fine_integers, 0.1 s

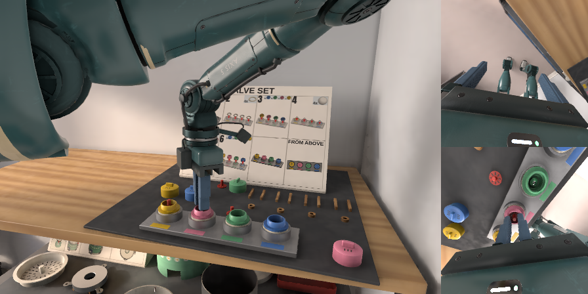R 275 -420 885, 0 1 -100, -99 -13 0, 16. L 398 124 1057, 0 0 -100, 0 -100 0, 110. Base. Camera -245 -308 1141, 93 -27 -26, -28 -96 -1
27530,-41951,88518,-23511,20720,112,1625,39779,12367,105673,31412,8,1,11000,0,0,0

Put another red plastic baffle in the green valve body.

27693,-42068,89118,-23515,20717,119,2157,39778,12367,105675,31412,7,2,11000,-8,-1,0
